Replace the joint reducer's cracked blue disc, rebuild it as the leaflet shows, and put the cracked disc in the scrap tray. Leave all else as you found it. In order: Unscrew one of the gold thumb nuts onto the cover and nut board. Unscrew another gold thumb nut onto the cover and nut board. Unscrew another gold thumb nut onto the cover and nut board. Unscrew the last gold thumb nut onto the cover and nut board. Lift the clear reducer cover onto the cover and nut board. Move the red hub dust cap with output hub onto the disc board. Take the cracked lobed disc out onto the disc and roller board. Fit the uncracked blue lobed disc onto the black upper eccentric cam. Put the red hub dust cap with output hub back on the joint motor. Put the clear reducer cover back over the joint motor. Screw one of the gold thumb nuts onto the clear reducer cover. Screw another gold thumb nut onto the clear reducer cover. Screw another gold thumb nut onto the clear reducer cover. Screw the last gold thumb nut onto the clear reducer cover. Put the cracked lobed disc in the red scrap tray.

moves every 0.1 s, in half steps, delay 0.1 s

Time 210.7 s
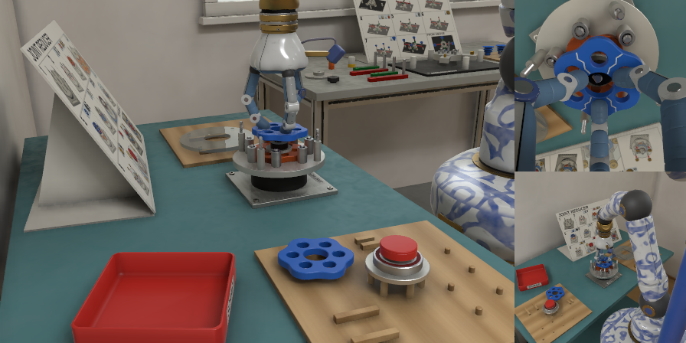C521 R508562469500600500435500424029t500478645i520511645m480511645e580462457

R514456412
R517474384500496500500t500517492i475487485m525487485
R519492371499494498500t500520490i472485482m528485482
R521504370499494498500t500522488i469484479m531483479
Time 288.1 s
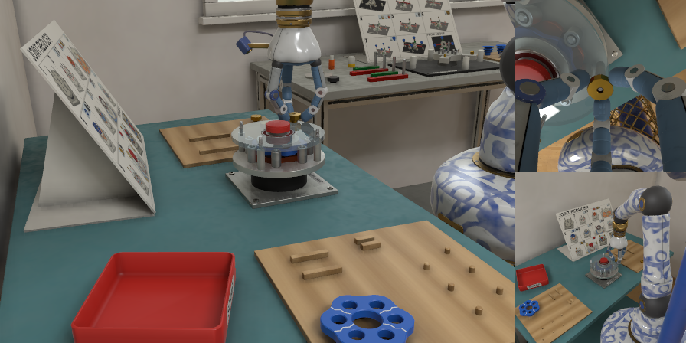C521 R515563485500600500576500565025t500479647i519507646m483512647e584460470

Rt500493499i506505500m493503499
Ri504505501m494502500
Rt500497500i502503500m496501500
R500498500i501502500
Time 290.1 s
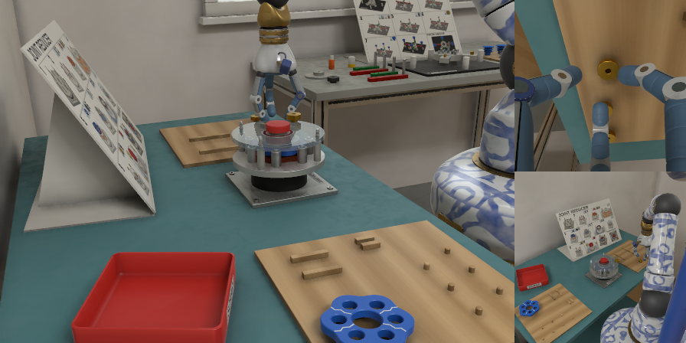C521 R509577534500600500403500526040t500472647i524514646m476514647e569474498

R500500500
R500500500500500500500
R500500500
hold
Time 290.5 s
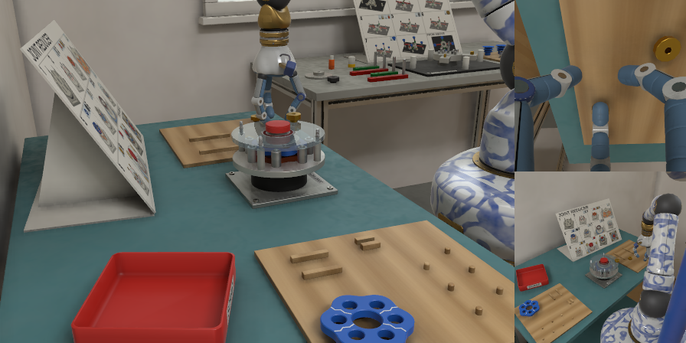C521 R509578535500600500402500521040t500472647i524514646m476514647e569474499

R499498498
R488500488
R474500476
R455502462
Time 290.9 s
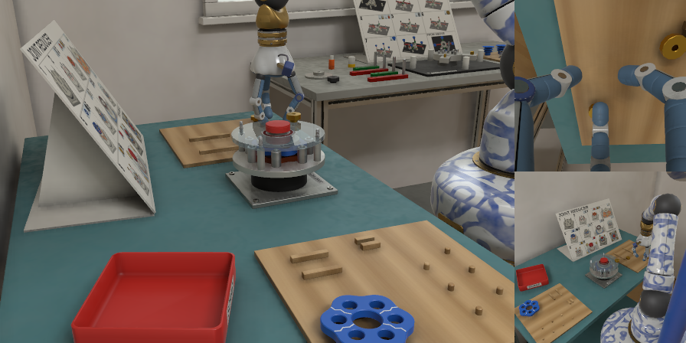C521 R507578533500600500402500521040t500472647i524514646m476514647e569474499

R445502452
R450502458
R467500469
R483500484
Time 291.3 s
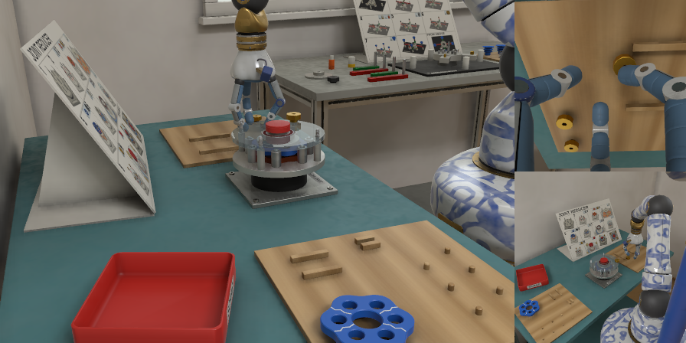C521 R497578524500600500402500521040t500472647i524514646m476514647e563477496

R493500493
hold
hold
R489506493500548500500
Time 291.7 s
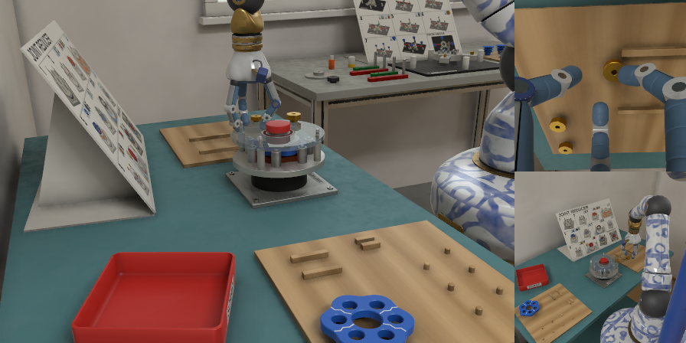C521 R495578523500600500402500521040t500472647i524514646m476514647e562477495

R476516484498594501500
R479524485500588500500
R492524495500558500500
R500524500501528502500
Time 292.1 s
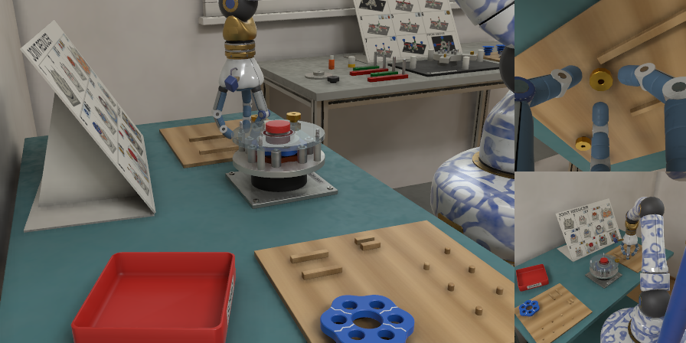C521 R492582521501600500427500568040t500472647i524514646m476514647e557480492

R500520500501508502500
R500512500
hold
hold
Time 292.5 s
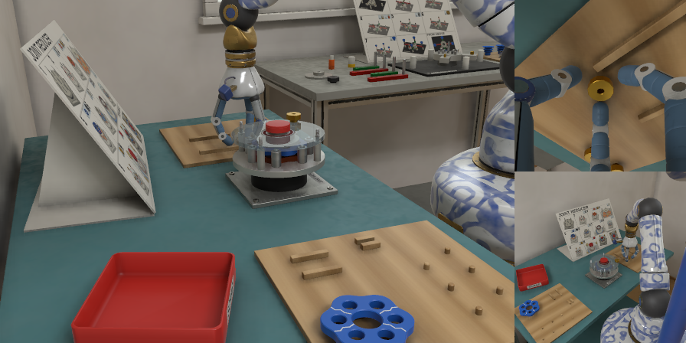C521 R492585521500600500432500574040t500472647i524514646m476514647e555481491

hold
Rt500506500i496498500m504497500
hold
Rt500506500i496498500m504497500
Rt500506500i496498500m504498500
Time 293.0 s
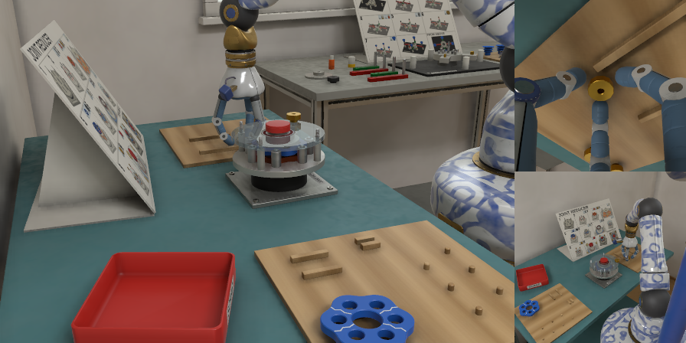C521 R492585521500600500432500573032t500477647i522512646m479512647e555481491

Rt500505500i496498500m504498500
Rt500506500i496498500m504498500
Rt500506500i496498500m505497500
Rt500500499i496498500m500500499
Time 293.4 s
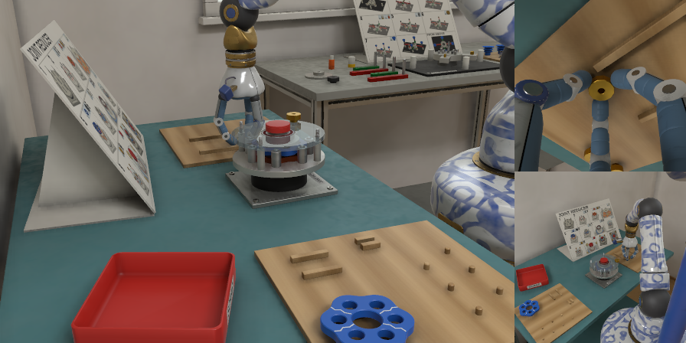C521 R492585521500600500432500573023t500482647i518510647m482510647e555481491

Rt500504498i496498498m505497497
Rt500509495i490494494m511493494
Rt500511495i489493494m513492494
hold
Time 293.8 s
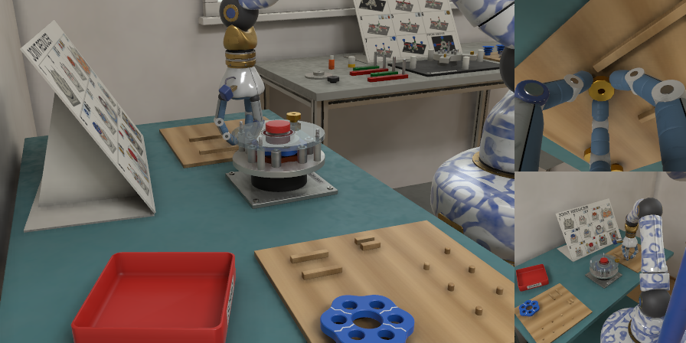C521 R492585521500600500432500573021t500483647i516509646m483510646e555481491

R500496500i490494495
R500492500
R500484500
R500476500
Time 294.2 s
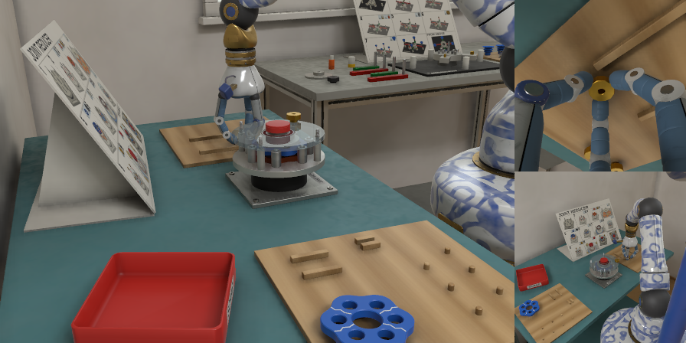C521 R492584521500600500432500573020t500484646i516509646m483510646e556481491

R500478500
R500488500
R500496500
hold
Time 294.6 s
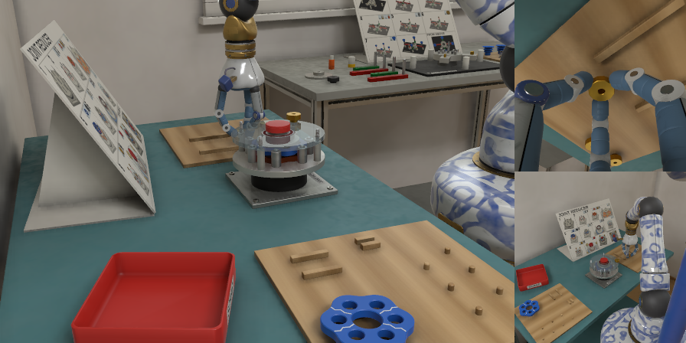C521 R492581521500600500432500573020t500484646i516509646m483510646e557479491

hold
R501484490500486500500
R502466480500466500500
R505452471500440500500
R506446464500416500500i489493495m513493494e533476501
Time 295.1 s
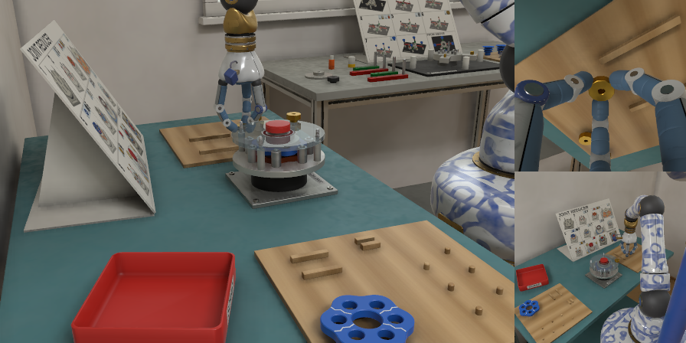C521 R492576518500600501420499560020t500484646i516509646m483510646e559477490

R505446459502400499500t500511495i487492493m514492493
R505446459501394497500t500513494i486491492m516491491
R506446456501390497500i485491491m516490491
R505450455499390498500
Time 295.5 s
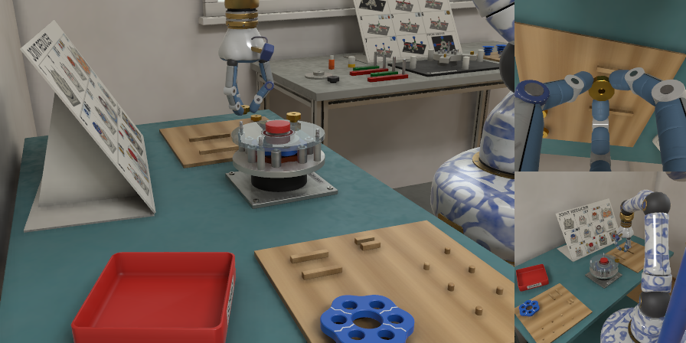C521 R493564509500600501400500490020t500484646i516509646m484510646e566472489

R506454449500388500500
R508462444500390500500
R510472440499390498500
R508480436499390498500
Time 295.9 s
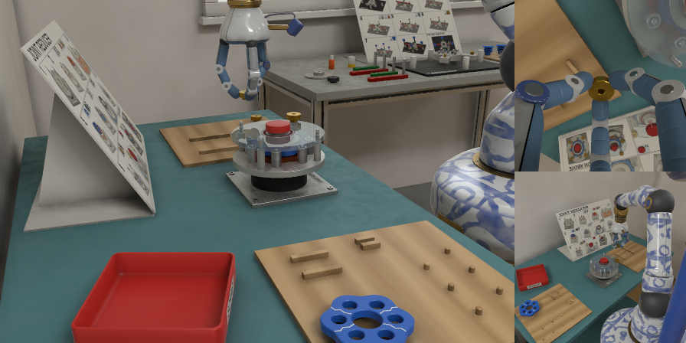C521 R495555498499600500440500420020t500484646i516509646m484509646e571468487

R507486435502390499500
R507490432502390499500e510494501
R509494431500390500500
R510496433499390498500
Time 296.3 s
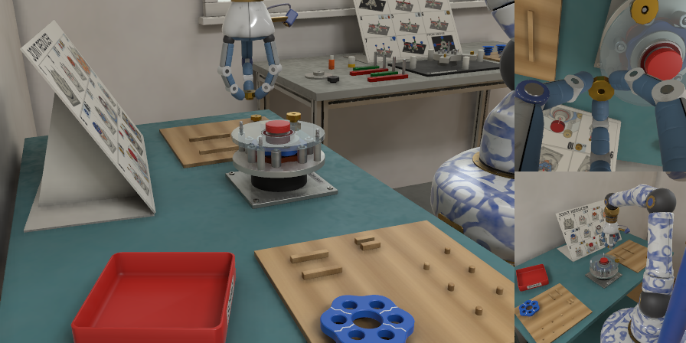C521 R496553483500600501519501402020t500484646i516509646m484509646e574466486

R509494431499390498500
R507494432500390500500
R508496434498392501500
R510498433498394501500
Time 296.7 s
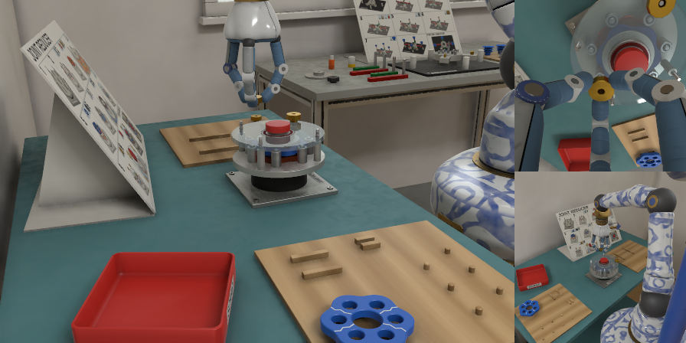C521 R498552469500600500585500447020t500484646i516509646m484509646e575466485

R508510436500410500500
R506522442500428500500
R504530460499456498500
R503530482500480500500
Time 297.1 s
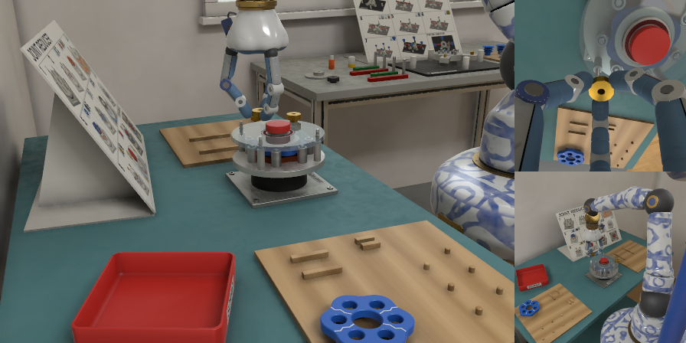C521 R500555456500600500600500506020t500484646i516509646m484509646e572467486

R502520496498494501500t500511495i488493494m514491493
Rt500509496i490495496m511493495
hold
Ri490494495m512493494
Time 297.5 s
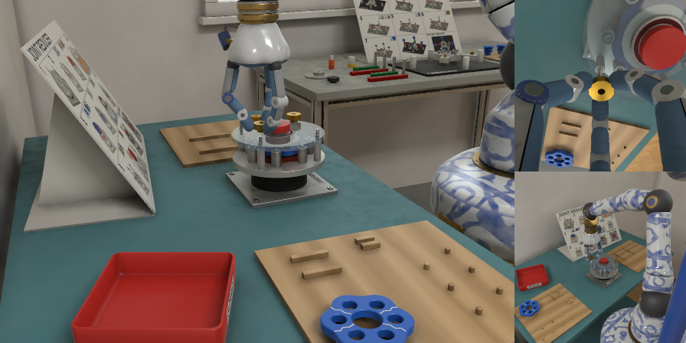C521 R500558455500600499599500511020t500484646i516510646m483509647e570468486

R498500501
R498506501
R496512500
R497514499
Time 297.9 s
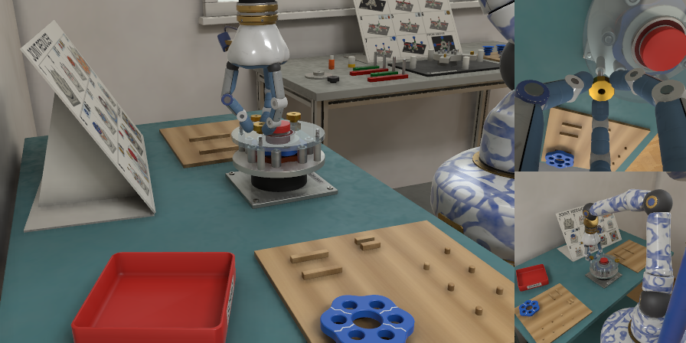C521 R500559455500600499599500510020t500484646i516510646m483510647e570469486

R498514501
R501512502
R500510500
R500506500
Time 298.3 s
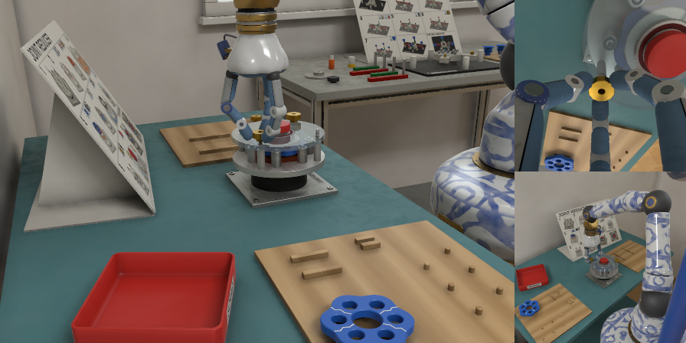C521 R500562455500600499599500510020t500484646i516510646m483510647e569470487

Ri489493494m513492493
Rt500511495i488492493m514491492
Rt500512494i486491492m516490491
R498502501500508500500t500513494
R498502501500548500500
R500500500500594500500
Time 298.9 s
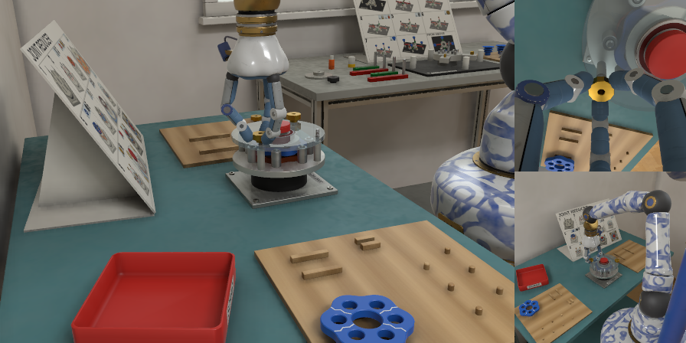C521 R500563455500600499600500508020t500484646i516509646m483509646e568470487

R500500500500616500500
R500502500500622500500
R500502500500620500500e504494479
R500500500499620498500
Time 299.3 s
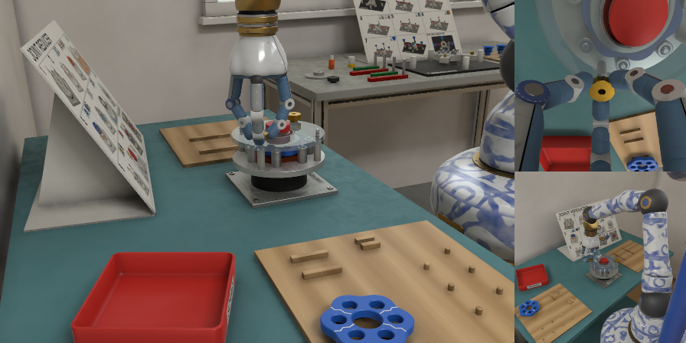C521 R500563455500600500577500436020t500484646i516509646m484510646e570467481

R500500500497620499500t500512495i485493493m514490492
R499502498500620500500
R499502498500620500500
R497502499500620500500
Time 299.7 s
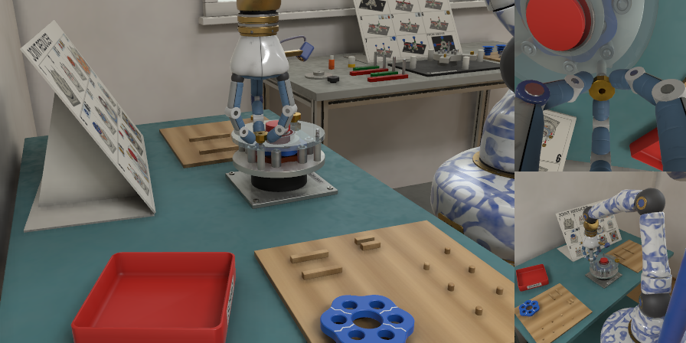C521 R500563455500600500498500400020t500484647i517509646m484510646e571466476

R497500499498620501500
R497500499498620501500m513490493
R497502499498620501500
R497502499497622499500
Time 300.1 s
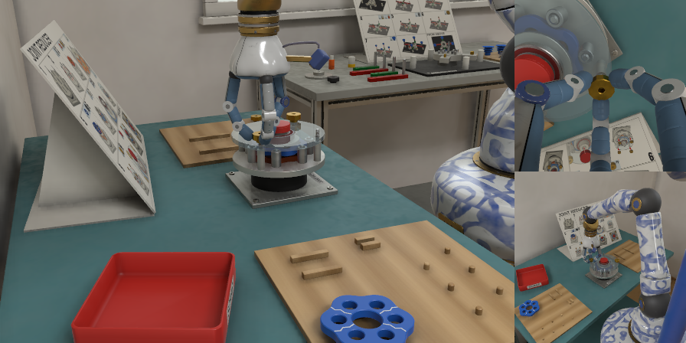C521 R500563455500600500421500439020t500483647i517508646m485509646e572465471

R497502499497622499500
R497502499500620500500
R496502500500620500500
R497502502500622500500
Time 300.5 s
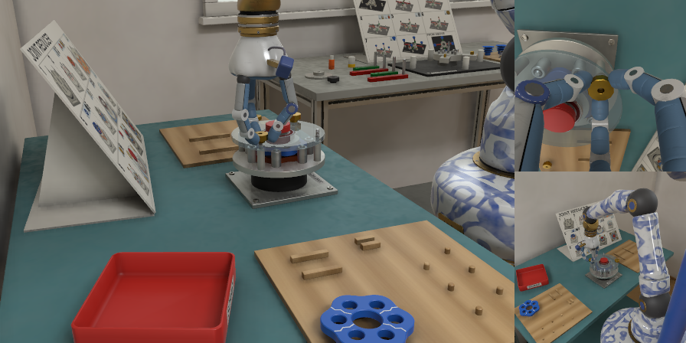C521 R500563455500600500403500524020t500483647i516508646m484509646e572465467

R497502502500622500500
R498502501500620500500e502500492
R498502501500620500500
R498502501500620500500
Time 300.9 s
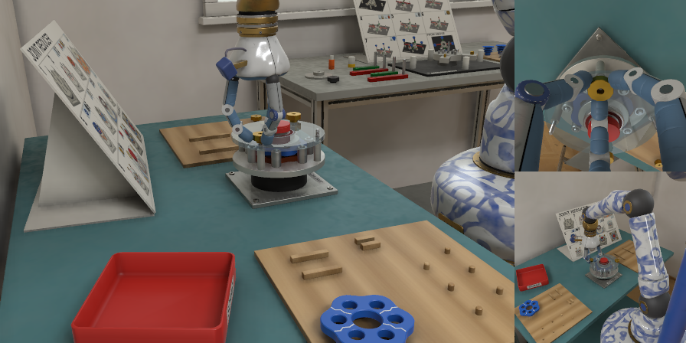C521 R500563454501600500458500591020t500483647i516508646m484508646e572465464

R498502501501620502500
R499502503501612502500
R499502503500570500500
hold
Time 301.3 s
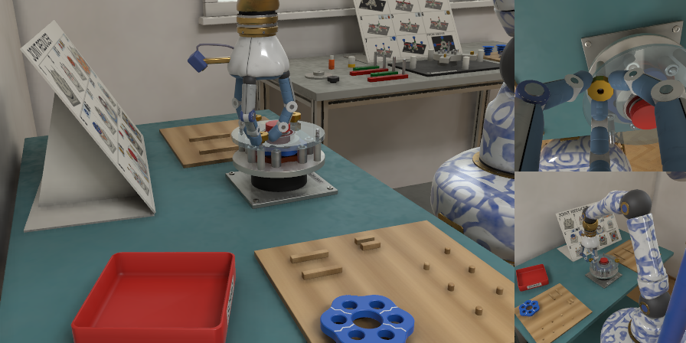C521 R500563454500600500543500590020t500483647i516509646m483508646e573465461

R499502503500504500500
hold
Rt500510495i490495495m511493494
Rt500504499i497498499m504498499
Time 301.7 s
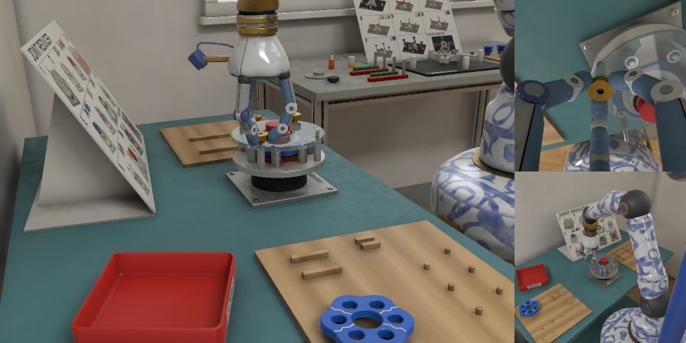C521 R500563455500600500554500584020t500483647i515509646m483508646e573465461

R501502502500496500500t500499500i501500500m500501500
R501502502500494500500t500499500i501501500m499501500
R500502500502484499500t500498500i502501500m499501500
R500502500502446499500t500498500i502501500m498501500
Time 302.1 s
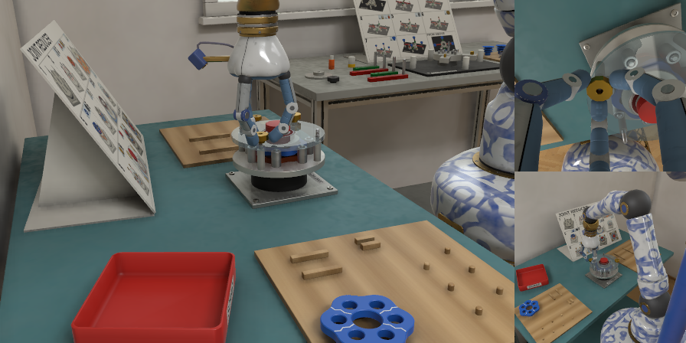C521 R500563455500600500551500586024t500480648i517509646m482509647e573465461

R500500500500408500500t500494499i505503500m496503500
R501500502501386502500i505503500
R500500500501380502500i503502500m498502499
R500498500500382500500t500499500m500501500
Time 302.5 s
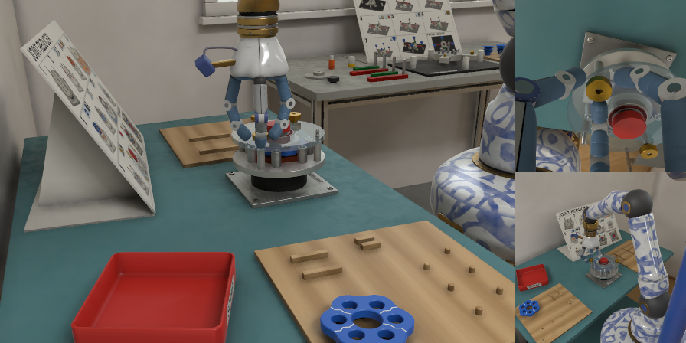C521 R500563455500600500485500599034t500475647i521512646m478512647e573465462

R500498500502380499500
R500500500502380499500
R500500500500380500500e498502523
R500500500500380500500
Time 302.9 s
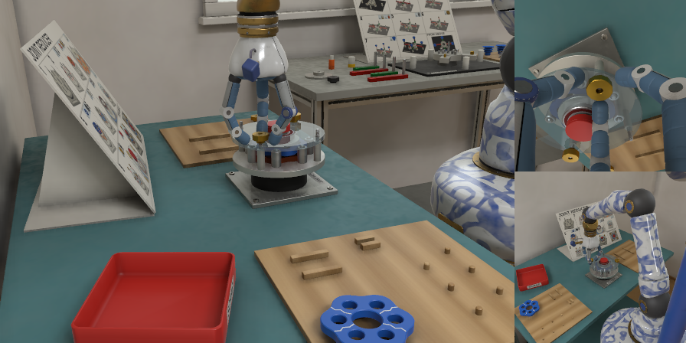C521 R500563455500600501414500550034t500475647i522512646m478512647e573465465

R501500502500380500500
R500500500502378499500
R500500500502380499500
R500500500500380500500
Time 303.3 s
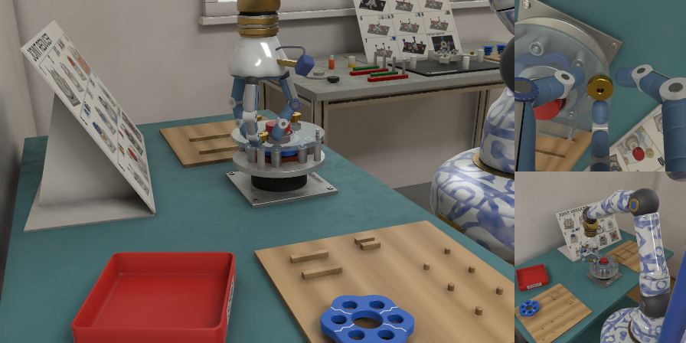C521 R500563455500600500407500464034t500475647i522512646m478512647e572465469

R500500500500380500500
R500498500500378500500
R500498500500380500500e497504525
R501500502501380502500
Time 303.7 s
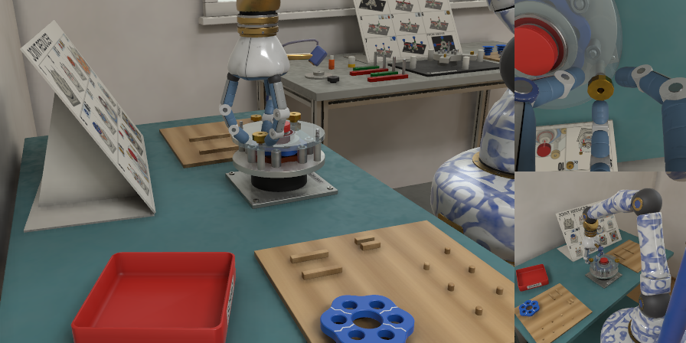C521 R500563455500600500471500404034t500475647i522512646m478512647e572466473

R501500502501380502500
R500500500502380499500
R498500501502380499500
R500500500500378500500
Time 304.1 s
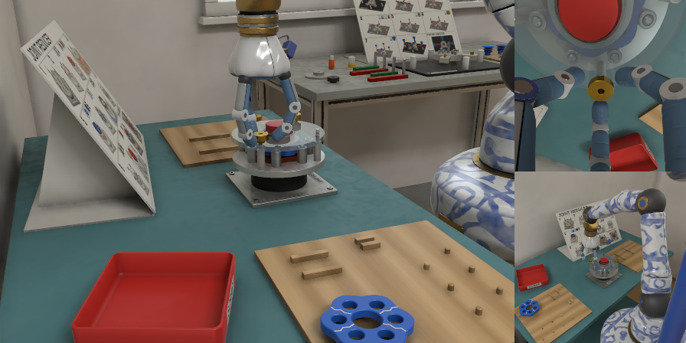C521 R500563455500600500556500417034t500475647i522512646m478512647e571467478

R500500500500380500500e493510535
R500498500501382502500
R500500500500392500500
R502500499500434500500
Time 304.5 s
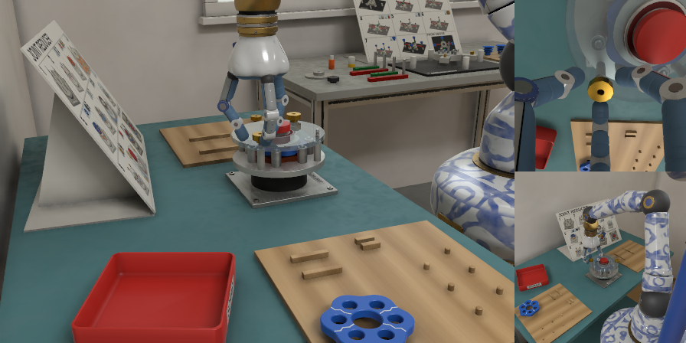C521 R500563455500600500600500491034t500475647i522512646m478512647e569469485

R500500500500476500500
hold
hold
Rt500503500i499499501m503498500
Rt500505500i497498501m505497500
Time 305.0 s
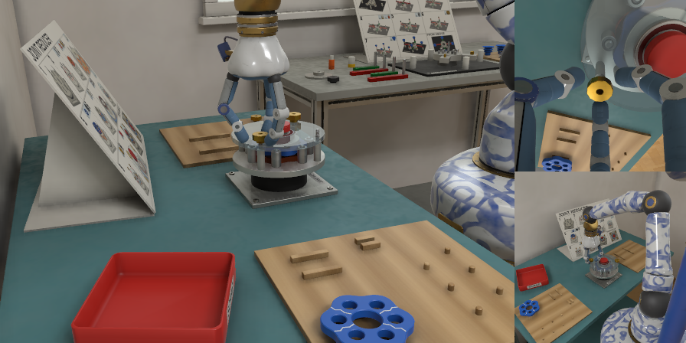C521 R500563455500600500599500511034t500475647i522512646m479512647e568470487

Rt500506500i496498500
Rt500505500i495498500m505497500
Rt500505500i495498500m501500500
Rt500501500i495498500
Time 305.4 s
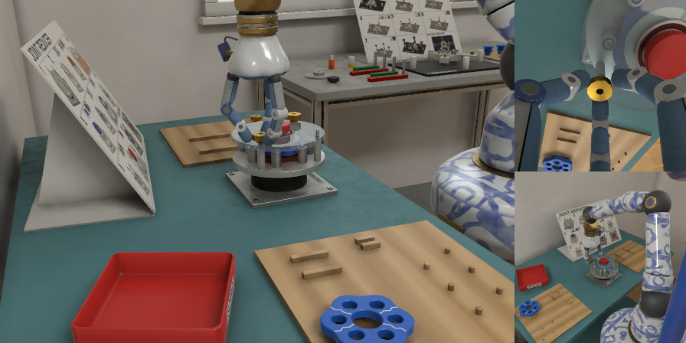C521 R500563455500600500599500511024t500481647i518510647m482510647e568470487

Ri495497499
Rt500506497i495497497m508495496
Rt500510496i491494495m513492494
Rt500511496i490494495m513492494
R500498500500508500500t500510496i490494495
R500498500500550500500
R500500500498594501500
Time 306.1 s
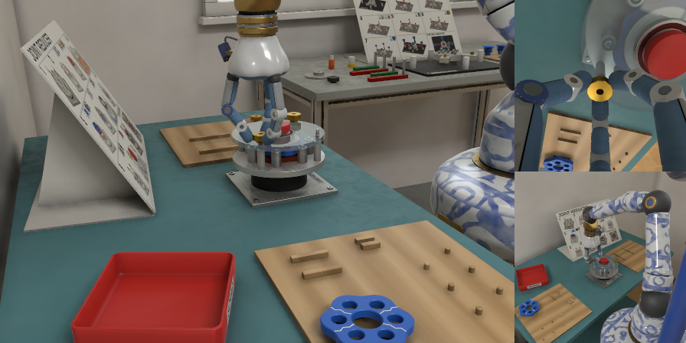C521 R500563455501600500600499508020t500482647i515509647m483510647e568470487

R500500500498614501500i489494494m512492494
R500498500500620500500t500511495i487493493m513490493
R500500500499620498500t500512494i485493492m514489492
R500500500500620500500i484492491m515489491
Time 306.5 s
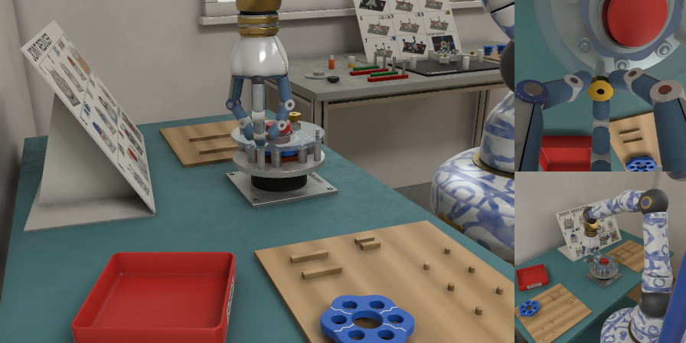C521 R500563455500600500577500436020t500483647i516509647m484510647e570467481

R500498500500620500500
R500498500500622500500m514488492
R498500501499622498500
R498498501497620499500
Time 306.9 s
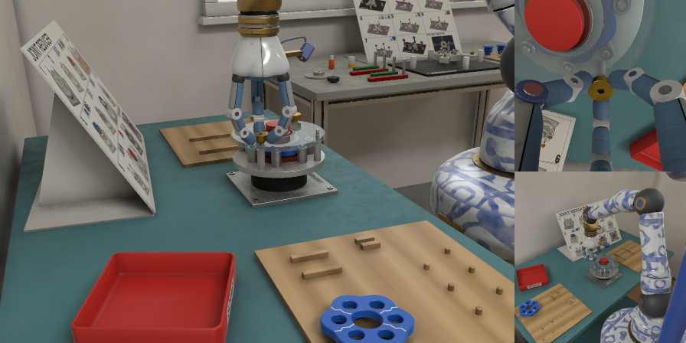C521 R500563455500600500498500400020t500483646i516509646m485510647e572466475

R498498501498622501500
R498498501500620500500
R498500501500618500500e500500488
R498500501500618500500
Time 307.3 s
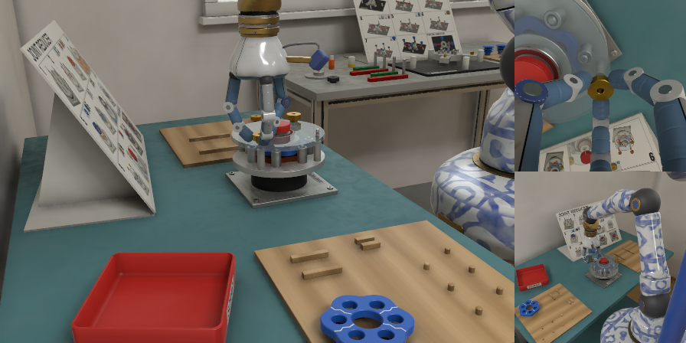C521 R500563455500600500420500440020t500482647i516508646m485510647e572465470

R498498501500622500500i483494491m513489492
R500498500500622500500
R500498500498620501500
R499498503498620501500
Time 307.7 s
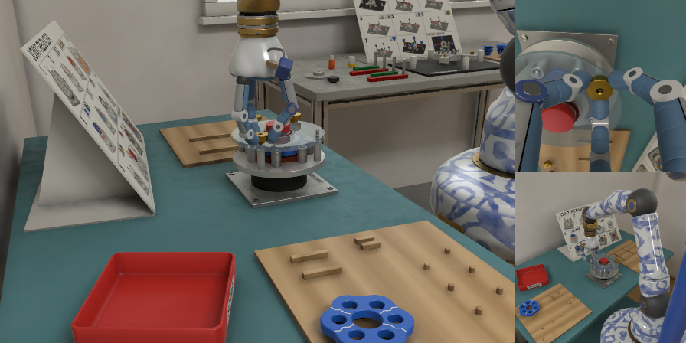C521 R500563454500600501403500524020t500482647i516508646m484509647e572465467

R499498503500620500500
R500500500500620500500
R500500500498620501500
R500498500498620501500t500513494i485494492
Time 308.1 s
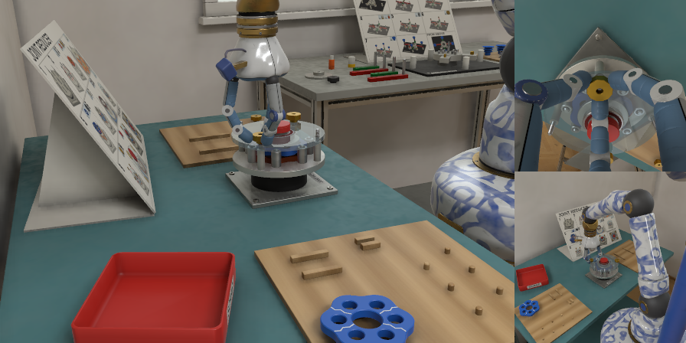C521 R500563455500600500458500591020t500482647i515508646m484509647e573465464

R500498500500618500500
R500500500500612500500
R500498500500570500500
R500498500500526500500
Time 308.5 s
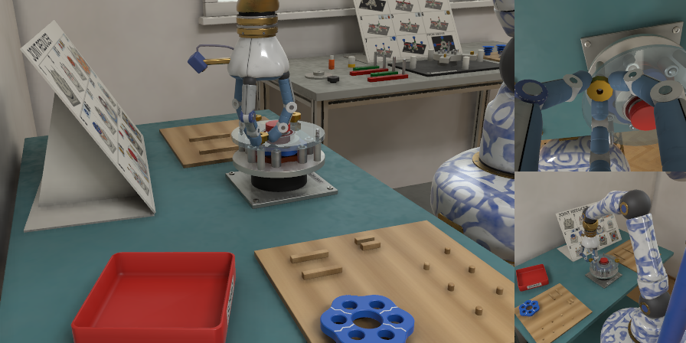C521 R500563455500600500543500590020t500482646i515509646m484509647e573465460

hold
hold
Rt500510496i489494495m511492494
R500498500500498500500t500503499i496498499m504497499
R500498500500496500500t500499500i501500500m499500500
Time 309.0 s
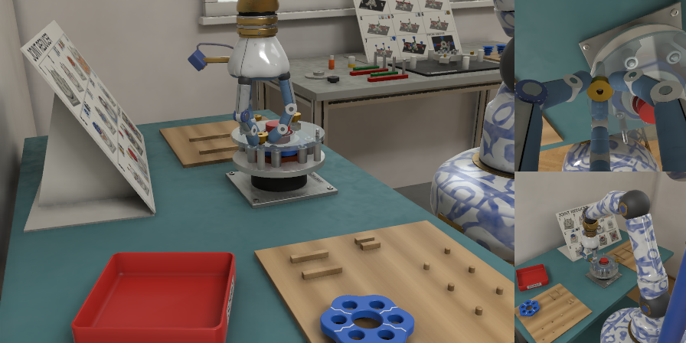C521 R500563455500600500553500585020t500482646i515509646m484509647e573465460

R500500500500488500500t500499500i501501500m499500500
R500500500500448500500t500498499i501501499m499501499e499500514
R500500500500408500500t500498499i502501499m498501499
R501500502500388500500t500495500i504502500m496503500
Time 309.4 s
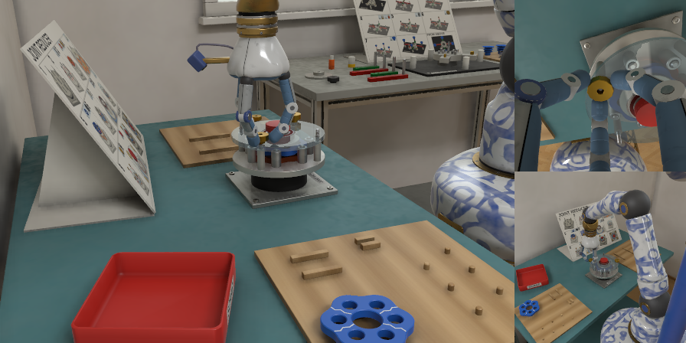C521 R500563454501600500537500593024t500480647i517511647m482510647e573465461

R500500500501380502500i504502500
R500498500501378502500m498502500
R501498502502380499500
R501500502502382499500
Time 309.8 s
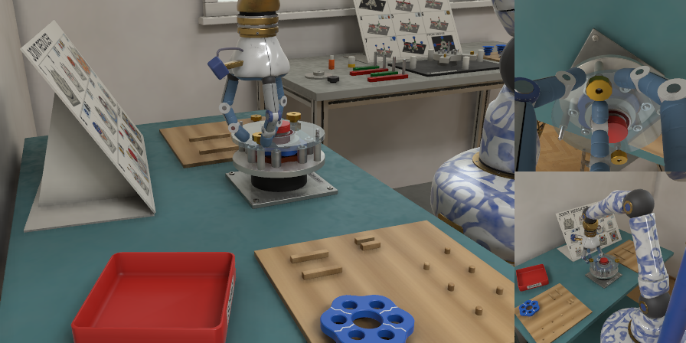C521 R500563455500600500453500588033t500476647i520512646m478512647e573465464

R500502500500380500500
R500500500500380500500
R500500500502380499500
R500500500502378499500
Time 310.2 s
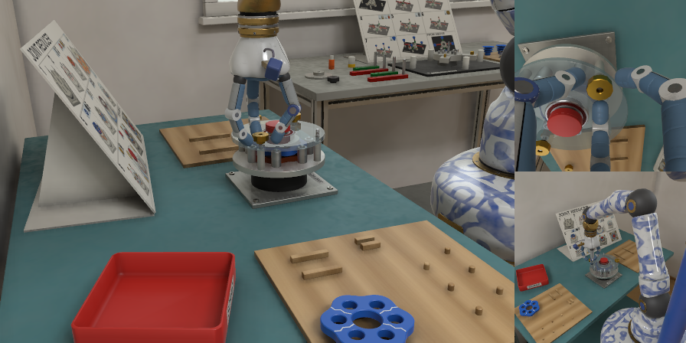C521 R500563455500600500402500519034t500475647i521513646m478513647e573465467

R500500500500380500500e496502524
R500500500500380500500
R500500500500380500500
R500500500502378499500
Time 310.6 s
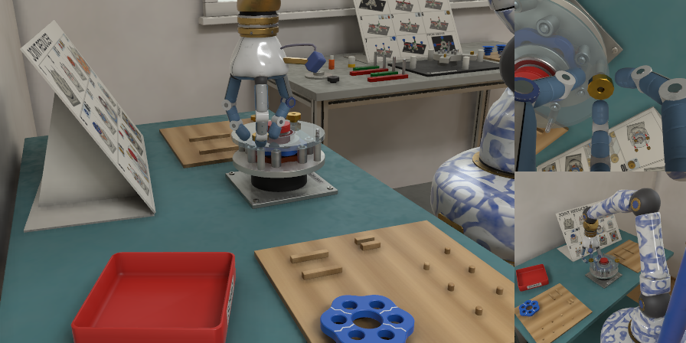C521 R500563455500600500424500435034t500475647i521513646m478513647e572465472

R500498500500380500500
R500498500500380500500
R500500500501378502500
R500500500501380502500
